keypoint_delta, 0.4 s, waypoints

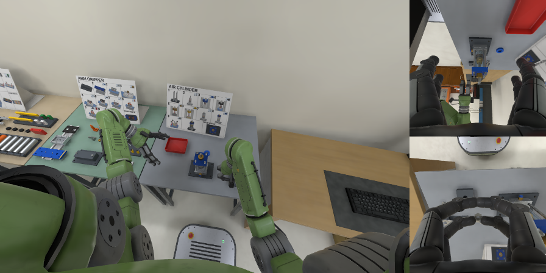R 115 691 262, 0 100 0, -99 -1 15, 0, tips 18 -5 129, 18 4 129, -18 12 131, -18 -11 131. L -217 633 379, 64 76 -10, 15 0 99, 126, tips 18 74 147, 18 -74 147, -18 -74 147, -18 74 147. Base. Camera 835, 0 81 59, 100 0 0

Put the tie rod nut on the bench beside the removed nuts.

R627590500504501498495501499t500518485i500472475m500469474r500531474 L500500500 B500500500
